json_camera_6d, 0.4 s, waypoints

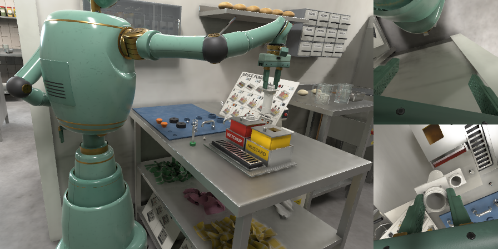R 331 -155 998, -5 95 32, -97 3 -24, 34. L -629 91 1397, -6 94 33, -100 -5 -3, 110. Base. Camera 1271, 5 -95 -32
{"right": {"position": [0.331, -0.155, 0.998], "rotation": [0.237, 0.321, -0.917, -0.970, 0.030, -0.241], "gripper": 0.034}, "left": {"position": [-0.629, 0.091, 1.397], "rotation": [0.006, 0.333, -0.943, -0.998, -0.054, -0.025], "gripper": 0.110}, "base": [0.000, 0.000, 0.000]}

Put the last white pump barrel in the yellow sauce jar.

{"right": {"position": [0.339, -0.117, 0.911], "rotation": [0.306, 0.317, -0.898, -0.950, 0.050, -0.307], "gripper": 0.025}, "left": {"position": [-0.629, 0.091, 1.397], "rotation": [0.008, 0.332, -0.943, -0.998, -0.049, -0.026], "gripper": 0.110}, "base": [0.000, 0.000, 0.000]}
